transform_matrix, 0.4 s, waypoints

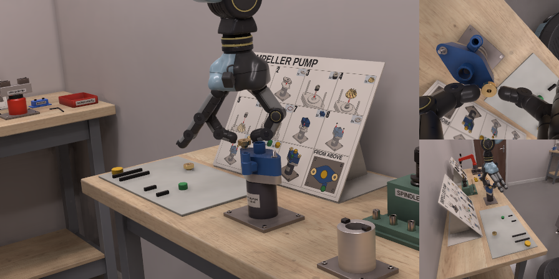R 671 -410 998, 0 0 -100, -81 59 0, 26, tips 0 -25 157, 30 117 164, 0 24 160, -30 119 161. Base. Camera 225 -1652 1334, 28 93 -24, 95 -31 -8
matrix: -0.588 -0.809 0.003 0.671 -0.809 0.588 0.001 -0.410 -0.002 -0.002 -1.000 0.998; gripper: 0.026; thumb: 0.000 -0.025 0.157; index: 0.030 0.117 0.164; middle: 0.000 0.024 0.160; ring: -0.030 0.119 0.161
base: 0.000 0.000 0.000

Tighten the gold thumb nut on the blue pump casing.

matrix: -0.099 -0.995 0.002 0.670 -0.995 0.099 0.003 -0.410 -0.003 -0.001 -1.000 0.997; gripper: 0.027; thumb: 0.000 -0.026 0.157; index: 0.030 0.124 0.157; ring: -0.030 0.124 0.158
